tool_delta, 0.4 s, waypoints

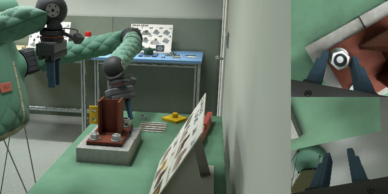R -263 267 1222, 0 100 0, -15 0 -99, 28. L -72 496 1626, 24 93 -29, -77 1 -63, 39. Camera 602, 0 24 97, 100 -2 0

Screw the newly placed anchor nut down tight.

R500501500 L499501500500500500495
